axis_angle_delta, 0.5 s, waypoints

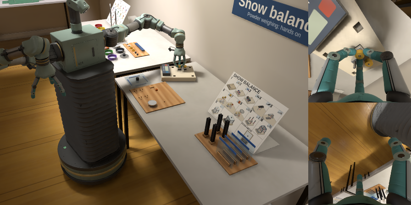R 339 -328 305, 0 0 -100, 0 100 0, 142, tips 0 -82 147, 71 41 147, -71 41 147. L 220 718 67, 8 2 -100, -69 73 -4, 20, tips 0 18 146, 15 -9 146, -16 -9 146. Base. Camera 1520 -662 1029, -62 54 -58, 64 77 2

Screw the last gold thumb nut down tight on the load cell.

right position: 0.0 0.0 0.0; rotation: 0.71 0.26 0.66 0.1
left position: 0.1 0.1 0.0; rotation: 0.08 0.02 -1.00 69.2; gripper: 0.5; thumb: 0.0 -0.7 -0.3; index: -0.6 0.6 -0.3; middle: 0.7 0.3 -0.3
base: 0.0 0.0 0.0
